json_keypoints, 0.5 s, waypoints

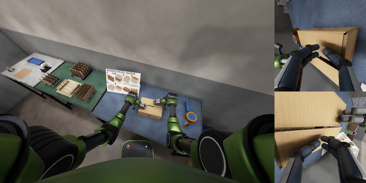R 531 -193 140, 19 69 -70, -7 72 69, 1, tips 0 -8 144, 12 10 147, -12 10 146. L 484 -68 139, -17 -68 -71, 35 63 -69, 7, tips 0 14 146, 12 -11 146, -12 -11 147. Base. Head 0 57. Camera 101 -1 1030, 54 0 -84, 0 -100 0
{"right": {"points": [508.6, -275.2, 223.9, 531.7, -200.2, 132.5, 530.2, -185.3, 146.7], "thumb": [0.0, -7.8, 144.1], "index": [11.5, 9.7, 146.6], "middle": [-11.5, 10.0, 146.5]}, "left": {"points": [505.3, 14.2, 223.4, 489.2, -59.4, 129.0, 479.6, -76.6, 148.0], "thumb": [0.0, 13.8, 146.4], "index": [11.5, -10.5, 146.3], "middle": [-11.5, -10.6, 146.5]}, "base": [0.0, 0.0, 0.000], "head": [0.000, 0.996]}

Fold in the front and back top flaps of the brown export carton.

{"right": {"points": [516.0, -295.8, 301.4, 539.3, -224.7, 206.4, 537.1, -202.4, 227.5], "thumb": [0.0, -17.5, 147.3], "index": [11.5, 9.9, 146.4], "middle": [-11.5, 10.1, 146.3]}, "left": {"points": [498.5, 34.2, 301.7, 483.1, -37.6, 205.4, 471.6, -58.1, 228.0], "thumb": [0.0, 18.0, 147.1], "index": [11.5, -10.4, 145.8], "middle": [-11.5, -10.5, 146.6]}, "base": [0.1, 0.0, 0.000], "head": [0.003, 0.996]}
